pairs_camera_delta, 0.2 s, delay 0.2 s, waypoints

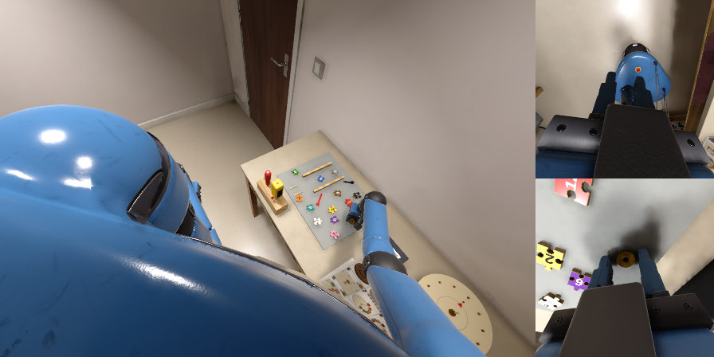R 416 203 939, 0 52 85, 92 34 -20, 39. L -306 99 809, 0 52 85, 99 -13 8, 26. Base. Camera 938, 0 -52 -85

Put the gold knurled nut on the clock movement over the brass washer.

R: position x=+0 y=+5 z=+7 rotation rx=+0.0 ry=+0.2 rz=-0.2 | L: position x=+0 y=+1 z=+1
